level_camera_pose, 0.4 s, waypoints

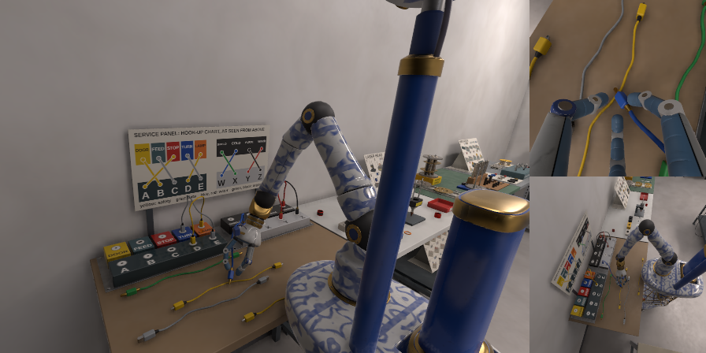R -63 570 789, -33 83 -45, -51 24 82, 31, tips 0 -23 147, 20 12 146, -21 11 146. Base. Camera 611, 2 30 95, 100 -6 0
R484642447467583455449524582031t500500500i500500500m500500500 B500500500

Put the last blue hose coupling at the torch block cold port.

R482646447466583456449523583032
